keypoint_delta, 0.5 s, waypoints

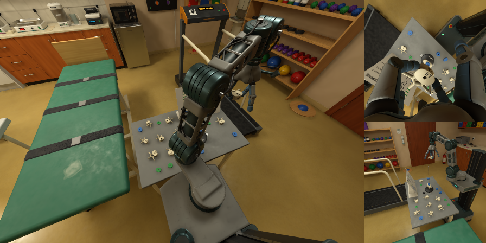R 268 383 470, 1 100 0, -95 1 -32, 46, tips 0 -32 157, 97 0 156, 0 33 157, -97 0 156. Base. Head -22 52. Camera 857, 0 78 62, 100 0 0

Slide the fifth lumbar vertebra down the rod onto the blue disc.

R397462536483501497513500502t500511496i500500500m500481493r500500500 B500500500
